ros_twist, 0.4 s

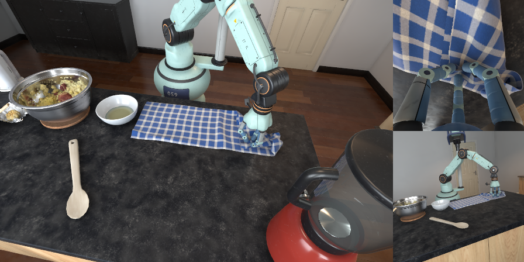R 423 382 20, 0 1 -100, 9 100 1, 16, tips 0 -15 147, 15 9 148, -14 8 148. Camera 944 243 570, -69 -9 -72, -17 99 3

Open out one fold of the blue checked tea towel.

twist: {linear: {x: 0.000, y: 0.000, z: 0.001}, angular: {x: 0.00, y: 0.00, z: 0.00}}
gripper: {position: 0.000}
thumb: {thumb_x: 0.000, thumb_y: 0.012, thumb_z: 0.001}
index: {index_x: -0.008, index_y: -0.005, index_z: 0.000}
middle: {middle_x: 0.005, middle_y: -0.001, middle_z: 0.001}
